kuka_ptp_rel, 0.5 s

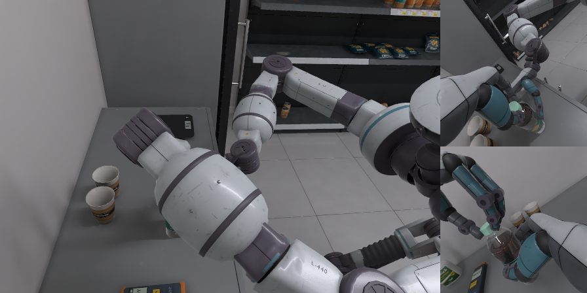R joints -43 128 71 122 16 -48 163, 815 -56 972, 47 77 -43, 86 -51 1, 59, tips 23 18 153, 30 96 154, 6 97 154. L joints 135 19 -79 65 124 -87 -57, 816 -52 1073, 0 0 -100, 30 95 0, 21, tips 29 -34 153, 31 -77 154, 5 -74 154. Torso joints 280. Camera 815 488 1618, -15 -77 -62, -99 13 7

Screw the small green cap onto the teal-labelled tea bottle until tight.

R: PTP_REL {A1 0.02, A2 0.13, A3 0.03, A4 0.05, A5 0.01, A6 -0.13, A7 0.01}
R: GRIP(44.0)
R: SET_thumb({thumb_x -1.1, thumb_y 0.4, thumb_z -0.7})
L: PTP_REL {A1 -0.67, A2 -4.09, A3 1.87, A4 -6.91, A5 1.29, A6 -9.62, A7 -12.46}
L: GRIP(6.6)
L: SET_thumb({thumb_x -2.3, thumb_y 0.0, thumb_z 0.0})
